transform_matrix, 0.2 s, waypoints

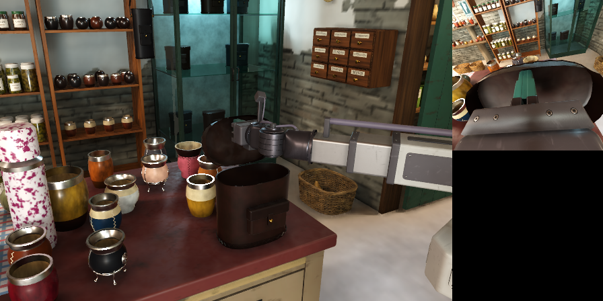R 707 177 312, 96 -26 -4, -26 -97 0, 0. Base. Camera -53 896 616, 70 -62 -34, -66 -75 0
matrix: 0.037 -0.261 0.964 0.707 -0.012 -0.965 -0.261 0.177 0.999 -0.002 -0.039 0.312; gripper: 0.000
base: 0.000 0.000 0.000

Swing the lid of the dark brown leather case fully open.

matrix: 0.037 -0.262 0.964 0.684 -0.012 -0.965 -0.261 0.184 0.999 -0.002 -0.039 0.312; gripper: 0.040
